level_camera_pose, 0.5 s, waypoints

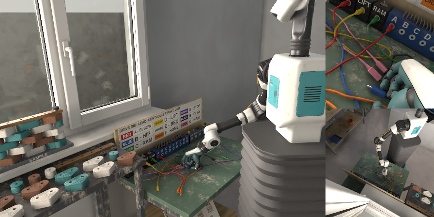R 119 783 1319, -17 96 -22, -80 0 60, 11, tips 17 28 106, 17 65 107, 6 43 74, -10 40 66, -21 39 60. Base. Camera 783, -1 30 95, 100 4 0
R530696580483596478420500560011t500500500i500500500m500500500r500500500l500500500 B500500500

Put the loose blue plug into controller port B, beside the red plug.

Rt500499500r500500499
